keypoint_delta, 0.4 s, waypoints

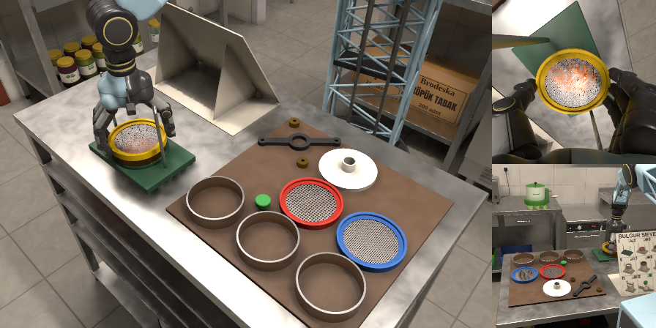R -262 647 772, -1 100 -1, -96 -2 -27, 130, tips 0 -79 176, 30 68 178, 0 75 178, -30 70 178. Base. Camera 718, 0 69 72, 100 1 0

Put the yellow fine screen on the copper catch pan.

R500500500515501504485501496t500491500i500512500m500509500r500511500
